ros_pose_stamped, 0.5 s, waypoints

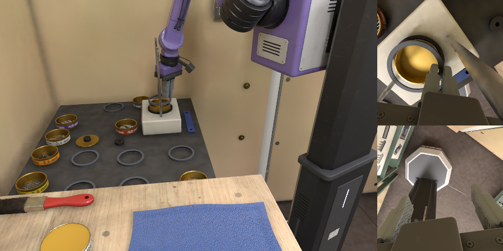R 290 -80 1126, 0 0 -100, 34 -94 0, 94. L 423 299 893, 13 5 -99, 33 -94 0, 8. Base. Camera -528 729 1339, 76 -42 -49, -48 -88 -1
right_pose: {position: {x: 0.2902, y: -0.0804, z: 1.1263}, orientation: {x: -0.985, y: -0.172, z: 0.000, w: 0.001}}
right_gripper: {position: 0.0940}
left_pose: {position: {x: 0.4226, y: 0.2989, z: 0.8934}, orientation: {x: -0.984, y: -0.166, z: -0.070, w: 0.012}}
left_gripper: {position: 0.0082}
base: {forward: 0.0000, left: 0.0000, turn_left: 0.000}

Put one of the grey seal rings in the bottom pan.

right_pose: {position: {x: 0.2903, y: -0.0800, z: 1.1263}, orientation: {x: -0.985, y: -0.172, z: 0.001, w: 0.001}}
left_pose: {position: {x: 0.4224, y: 0.3001, z: 0.8802}, orientation: {x: -0.984, y: -0.166, z: -0.069, w: 0.012}}
left_gripper: {position: 0.0004}
base: {forward: 0.0000, left: 0.0000, turn_left: -0.001}
